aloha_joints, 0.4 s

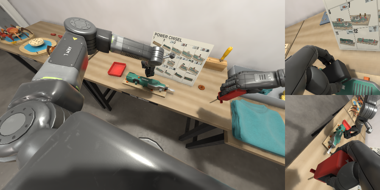R joints 67 57 -54 99 -71 80 115, 448 -222 253, 20 6 -98, -17 99 3, 29, tips 11 25 124, 22 68 127, 5 70 127, -12 54 120, -28 61 108. L joints 94 34 -112 97 55 -82 113, 532 203 134, 0 0 -100, -75 -66 0, 40, tips 15 -21 124, 23 -76 125, 6 -76 125, -10 -42 56, -22 -41 51. Torso joints 399. Base. Head 26 57. Camera 57 29 617, 48 24 -84, 43 -90 0
[1.639, 0.592, -1.949, 1.698, 0.958, -1.434, 1.973, 0.41, 0.015, -0.021, 0.124, 0.023, -0.076, 0.125, 0.006, -0.076, 0.125, -0.010, -0.042, 0.056, -0.022, -0.041, 0.051, 1.176, 0.993, -0.948, 1.720, -1.236, 1.393, 2.002, 0.30, 0.011, 0.025, 0.124, 0.022, 0.068, 0.127, 0.005, 0.070, 0.127, -0.012, 0.054, 0.120, -0.028, 0.061, 0.108, 0.399, 0.000, 0.000, 0.000, 0.450, 1.000]

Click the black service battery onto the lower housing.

[1.686, 0.822, -2.010, 1.851, 0.862, -1.237, 1.751, 0.26, 0.019, -0.057, 0.111, 0.022, -0.056, 0.121, 0.005, -0.058, 0.120, -0.011, -0.043, 0.056, -0.021, -0.041, 0.051, 1.181, 0.992, -0.947, 1.720, -1.235, 1.397, 2.006, 0.15, 0.018, 0.065, 0.108, 0.020, 0.043, 0.117, 0.005, 0.053, 0.121, -0.012, 0.054, 0.119, -0.028, 0.061, 0.108, 0.398, 0.000, 0.000, 0.000, 0.450, 1.000]
